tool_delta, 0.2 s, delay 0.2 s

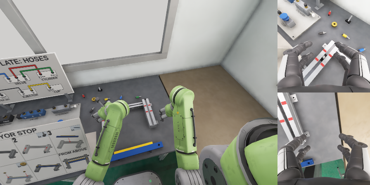R 188 643 335, 6 99 16, 100 -6 2, 88, tips 18 -55 147, 18 49 147, -18 49 147, -18 -49 147. L -225 637 367, -55 73 41, 59 -1 81, 61, tips 18 39 146, 18 -39 147, -18 -37 147, -18 38 147. Base. Camera 742, 0 78 63, 100 0 0

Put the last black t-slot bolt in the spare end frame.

R542471491497519489470t500514500i500481500m500481500r500519500 L558495483479489520498t500499500i500501500m500499500r500500500 B500500500
